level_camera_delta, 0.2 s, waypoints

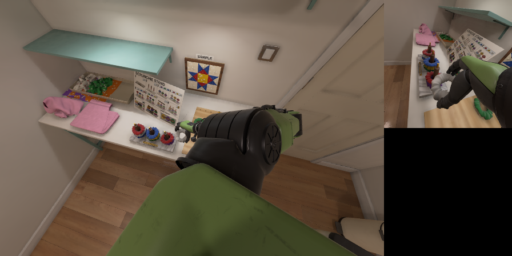R -60 680 342, -32 94 -12, -62 -12 78, 79, tips 15 -1 125, 23 93 126, 6 93 126, -10 43 55. Base. Head -58 60. Camera 1611, 0 87 50, 100 0 0

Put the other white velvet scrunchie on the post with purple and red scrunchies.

R461483511499517505486t500512501i499492501m500495500r500500500 B500500500 E501500
